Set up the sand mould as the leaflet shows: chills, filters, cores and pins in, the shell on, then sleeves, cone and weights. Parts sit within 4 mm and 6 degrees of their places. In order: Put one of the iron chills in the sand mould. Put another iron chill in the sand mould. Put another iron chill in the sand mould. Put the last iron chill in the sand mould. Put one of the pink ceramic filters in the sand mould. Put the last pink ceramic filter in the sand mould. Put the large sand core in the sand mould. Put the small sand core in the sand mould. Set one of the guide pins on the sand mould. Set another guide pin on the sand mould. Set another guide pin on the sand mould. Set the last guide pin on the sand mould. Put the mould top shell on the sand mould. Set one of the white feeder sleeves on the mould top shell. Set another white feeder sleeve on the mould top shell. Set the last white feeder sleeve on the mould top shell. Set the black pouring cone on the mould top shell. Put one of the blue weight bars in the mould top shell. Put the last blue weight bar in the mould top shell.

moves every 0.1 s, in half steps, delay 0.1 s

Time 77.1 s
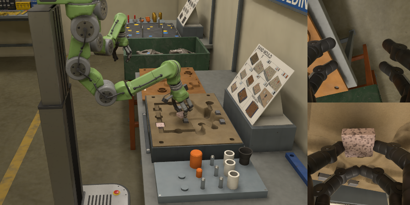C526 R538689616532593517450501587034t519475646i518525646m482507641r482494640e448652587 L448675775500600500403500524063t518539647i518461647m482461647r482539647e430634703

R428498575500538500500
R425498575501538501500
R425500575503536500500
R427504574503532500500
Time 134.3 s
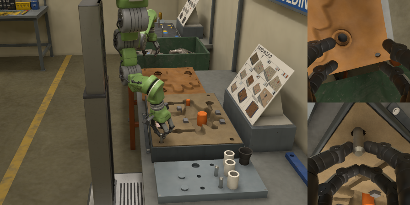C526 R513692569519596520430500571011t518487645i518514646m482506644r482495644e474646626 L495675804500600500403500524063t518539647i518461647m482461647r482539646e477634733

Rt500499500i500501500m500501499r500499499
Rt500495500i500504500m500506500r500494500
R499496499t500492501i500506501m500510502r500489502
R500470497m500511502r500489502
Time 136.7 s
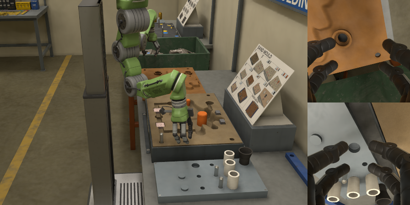C526 R534687548515599493539500592026t518479646i518521646m482521647r482478646e481653610 L495675804500600500403500524063t518539647i518461647m482461647r482539647e477635733

R519502479501538501500
R519504479501538501500
R519504479503538503500
R519504479503538503500
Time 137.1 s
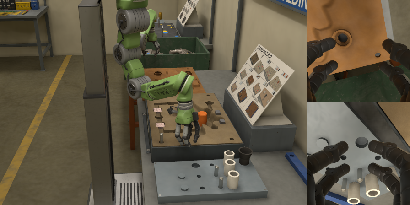C526 R539688543510599491566500575026t518479646i518521646m482521647r482478646e487653604 L495675804500600500403500524063t518539647i518461647m482461647r482539646e477635733

R519502479501538501500
R519504482501538501500
R519502482503538503500
R519504479504538502500
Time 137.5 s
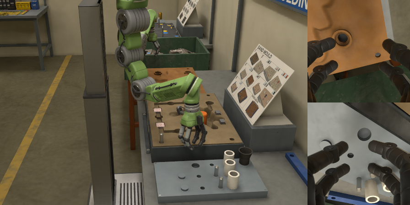C526 R543689540506599490582501557026t518479646i518521646m482521647r482478646e490653600 L495675804500600500403500524063t518539647i518461647m482461647r482539646e477635733

R519502479503538500500
R519504479503538500500
R519502479503538500500
R519502479503538500500
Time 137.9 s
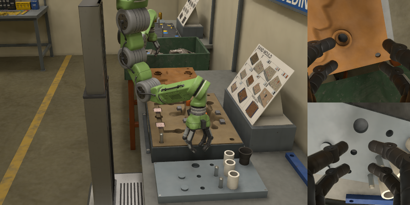C526 R547689535502600492595500532026t518479646i518521646m482521647r482478646e496652595 L495675804500600500403500524063t518539647i518461647m482461647r482539647e477635733

R518502481503538500500
R518504481503538500500
R519504479503538500500
R519502479503538500500
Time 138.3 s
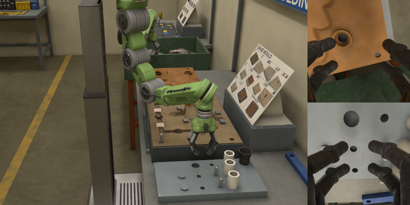C526 R551690531500600494600501504026t518479646i518521646m482521647r482478646e501651590 L495675804500600500403500524063t518539647i518461647m482461647r482539647e477635733

R516502479504538499500
R516504479504538499500
R518506481503538497500
R518506481501536499500
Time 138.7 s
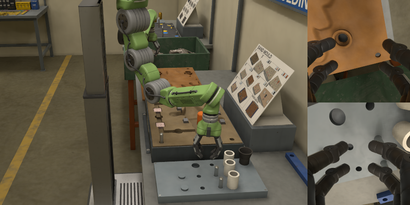C526 R555691527498600497597501476026t518479646i518521646m482521647r482478646e506648584 L495675804500600500403500524063t518539647i518461647m482461647r482539646e477635733

R518506481501536499500
R521510478503538497500
R524516475503538497500
R519524479502526496500
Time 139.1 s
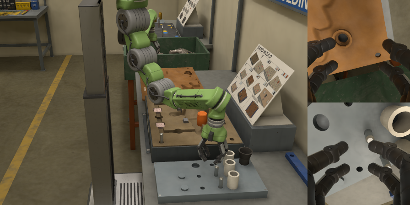C526 R560694523499600500587501450026t518479646i518521646m482521647r482478646e510646579 L495675804500600500403500524063t518539647i518461647m482461647r482539647e477635733

R512528486500514497500
R504520493
hold
hold
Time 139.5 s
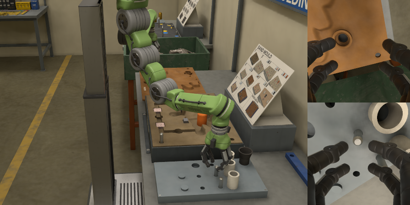C526 R563699520499600501582501442027t518479646i518521646m482521647r482478646e512645576 L495675804500600500403500524063t518539647i518461647m482461647r482539647e477635733

R497498503
hold
hold
hold
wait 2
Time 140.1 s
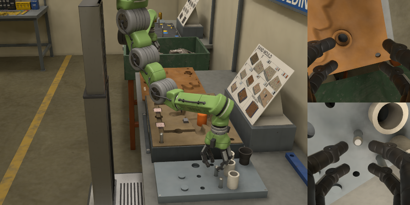C526 R563698520500600500582500442027t518479646i518521646m482521647r482478646e512645577 L495675804500600500403500524063t518539647i518461647m482461647r482539647e477635733

R496514501500502500500
R494530503
R496536501
R497530500
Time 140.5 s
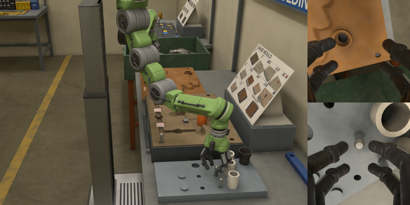C526 R562704520499600501581501442027t518479646i518521646m482521647r482478646e511646577 L495675804500600500403500524063t518539647i518461647m482461647r482539647e477635733

R500518500
hold
hold
hold
R497498500
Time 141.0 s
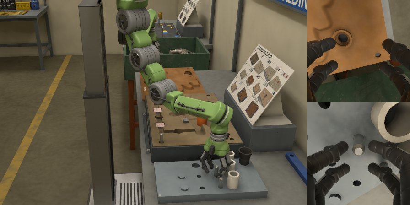C526 R562706520500600500581501442027t518479646i518521646m482521647r482478646e511646577 L495675804500600500403500524063t518539647i518461647m482461647r482539646e477635733

hold
R497498500
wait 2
Rt500505500i500495500m500494500r500505500
Rt500510500i500490500m500490500r500511500
Rt500508497i500487496m500487495r500512496
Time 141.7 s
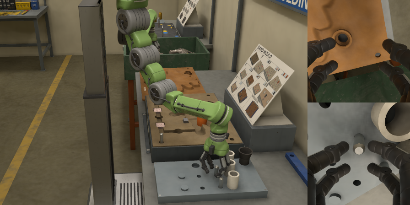C526 R562706520500600500581500442022t518482646i518519647m482519647r482481646e511646577 L495675804500600500403500524063t518539647i518461647m482461647r482539647e477635733

Rt500501500i500499500m500498500r500501500
Ri500501500m500498501r500502501
Rt500511497i500486495m500489496r500512496
Rt500524488i500466481m500468481r500532481
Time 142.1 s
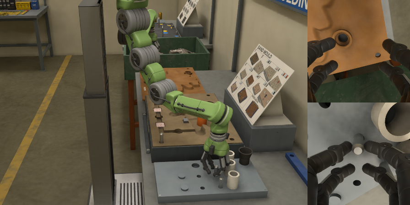C526 R562706520500600500581500442013t518486646i518514646m482509645r482490645e511646577 L495675804500600500403500524063t518539647i518461647m482461647r482539647e477635733

Rt500534478i500453465m500458466r500542466
Rt500531480i500456468m500465473r500535473
Rt500531481i500457469m500466474r500534475
Rt500530482i500457470m500466475
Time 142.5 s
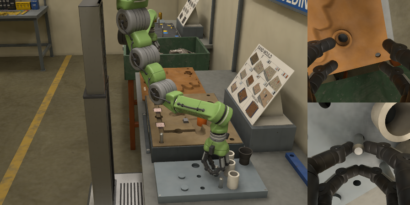C526 R562706520500600500581500442009t518488645i518513646m482504642r482495642e511646577 L495675804500600500403500524063t518539647i518461647m482461647r482539647e477635733

hold
hold
R499470501t500532480i500455466m500464472r500536472
R499438501t500532479i500454465m500463471r500537471
R497412500
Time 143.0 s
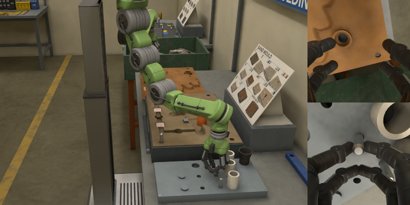C526 R563700520500600500581500442009t518488645i518513645m482504642r482495642e511646577 L495675804500600500403500524063t518539647i518461647m482461647r482539647e477635733

R498404504
R512412522500496500500
R525432548500488500500
R539458571501480501500
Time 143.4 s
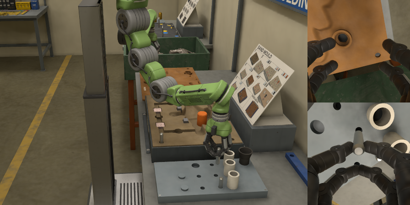C526 R565683524501600499583499445009t518488645i518513645m482504642r482495642e513643578 L495675804500600500403500524063t518539647i518461647m482461647r482539646e477635733

R546476585501472501500
R550486592503468500500
R552486594503468500500e514488539 Le500502500
R550488592501468501500
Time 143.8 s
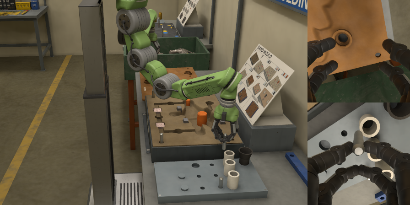C526 R574680540500600500592500461009t518488645i518513645m482504642r482495642e516643584 L495675804500600500403500524063t518539647i518461647m482461647r482539647e477635733

R548488592500468500500
R548492589501468499500
R545494584501470499500
R536508565501480499500
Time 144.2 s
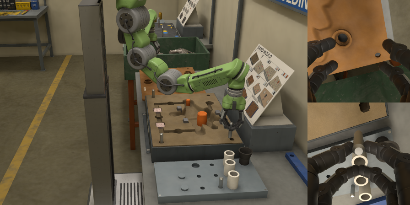C526 R585678559500600500599500484009t518488645i518513645m482504642r482495642e520641592 L495675804500600500403500524063t518539647i518461647m482461647r482539646e477635733

R522522545501490499500
R510530523
R503530506
R497520500
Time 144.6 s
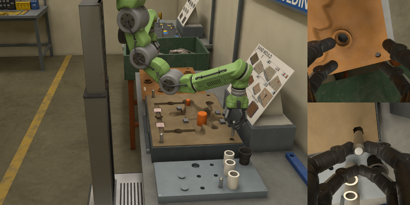C526 R590683568500600500600500491009t518488645i518513645m482504642r482495642e522642596 L495675804500600500403500524063t518539647i518461647m482461647r482539647e477635733

hold
Re500488500
hold
hold
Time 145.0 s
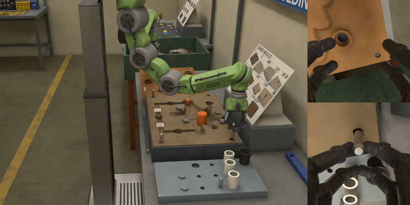C526 R590684568500600500600500490009t518488645i518513645m482504642r482495642e521643596 L495675804500600500403500524063t518539647i518461647m482461647r482539647e477635733

hold
R499500499
R497502497
R497506497
R497508500
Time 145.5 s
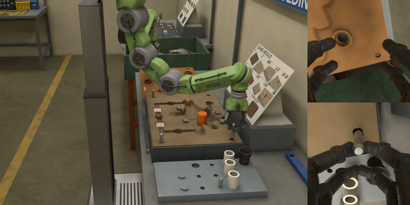C526 R590685567500600500600500490009t518488645i518513645m482504642r482495642e521643596 L495675804500600500403500524063t518539647i518461647m482461647r482539646e477635733

R497508500
R497510500
R497510500
R499510499
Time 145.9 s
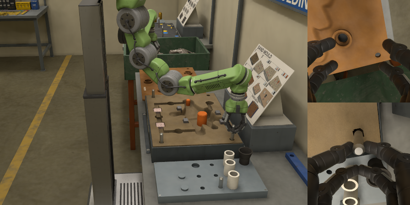C526 R590687567500600500600500490009t518488645i518513645m482504642r482495642e520644596 L495675804500600500403500524063t518539647i518461647m482461647r482539647e477635733

R499510499
R497510500
R499510501t501532480i499454464
R499510501
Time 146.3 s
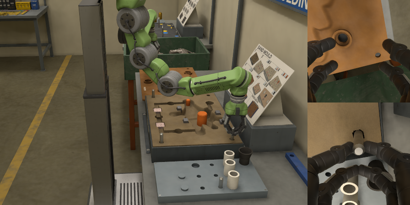C526 R590690567500600500600500491009t518488645i518513645m482504642r482495642e520645596 L495675804500600500403500524063t518539647i518461647m482461647r482539647e477635733

R497510500
R497510500
R499508499
R499504499
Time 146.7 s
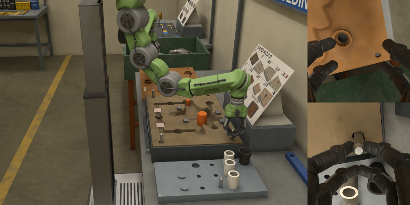C526 R590692567500600500600500490009t519488645i518513645m482504642r482495642e520645596 L495675804500600500403500524063t518539647i518461647m482461647r482539646e477635733

hold
hold
hold
R497500500t500517492i500473486m500479488r500521488
R497502500t499500500i500499500m500499500r500501500
